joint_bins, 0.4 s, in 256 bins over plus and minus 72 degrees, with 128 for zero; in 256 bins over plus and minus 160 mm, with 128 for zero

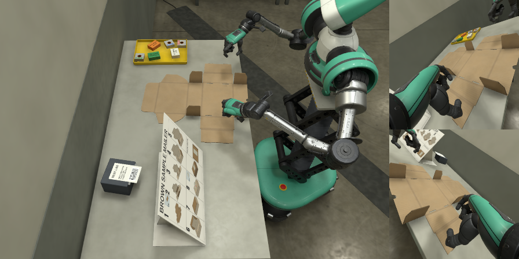R joints 2 32 13 128 61 -79 -12, 428 -228 115, 11 24 -96, 83 50 22, 36, tips 15 12 111, 15 81 112, 6 44 74, -10 40 66, -22 39 59. L joints 28 68 -30 121 79 -47 0, 457 174 114, 8 -25 -97, -76 62 -22, 36, tips 15 -12 111, 15 -81 113, 6 -44 74, -10 -40 66, -21 -39 60. Torso joints 292. Base. Camera 618 1160 1208, 0 -63 -77, -100 0 0

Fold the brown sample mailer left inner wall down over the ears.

129 131 128 101 141 134 84 94 128 128 128 128 128 128 128 128 128 128 128 128 128 128 128 128 118 126 99 147 123 71 95 128 128 128 128 128 128 128 128 128 128 128 128 128 128 128 128 128 128 128
